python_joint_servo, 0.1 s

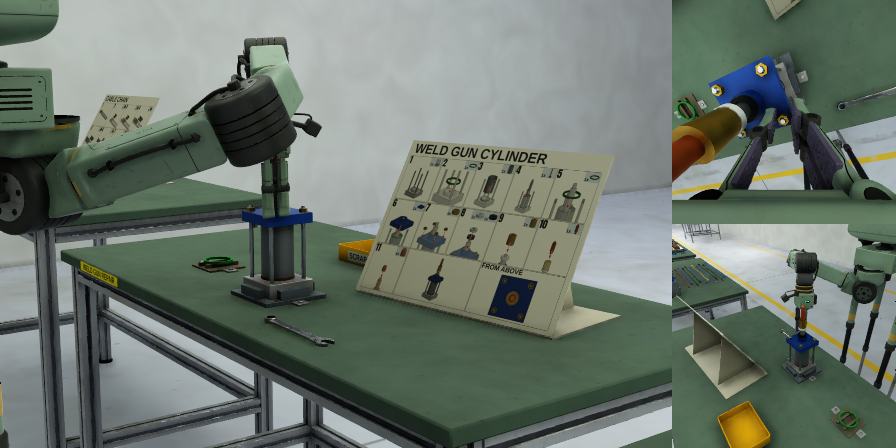R joints 63 105 -69 119 -69 92 83, 637 27 172, 11 10 -99, -36 -92 -13, 19. Torso joints 570. Base. Camera -196 -1355 408, 56 81 -17, 82 -57 0
arm.servo_j([1.094, 1.838, -1.199, 2.072, -1.196, 1.611, 1.441])
arm.gripper.move(0.019)
torso.move(0.570)
base.move(0.000, 0.000, 0.000)

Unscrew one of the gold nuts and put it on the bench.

arm.servo_j([1.128, 1.903, -1.234, 2.079, -1.154, 1.542, 1.910])
